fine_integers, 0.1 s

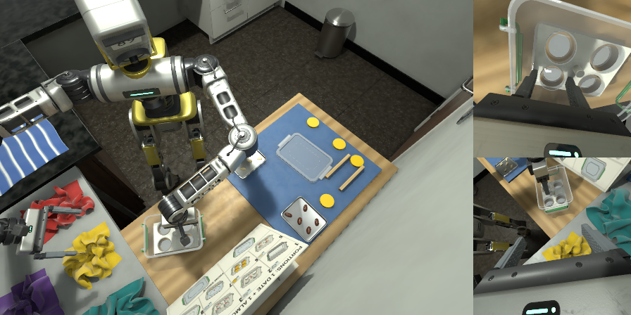R 510 -226 199, -1 71 -71, 100 2 0, 110. L 498 71 37, 0 0 -100, 1 -100 0, 56. Base. Camera 725 230 960, -45 6 -89, 15 99 -1
51047,-22635,19891,-17402,-17747,-7207,11000,49806,7086,3702,-31388,-180,-42,5586,0,0,0

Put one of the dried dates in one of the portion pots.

51038,-22639,19918,-17402,-17747,-7207,11000,49808,7086,4502,-31391,-183,-21,6186,-14,2,4
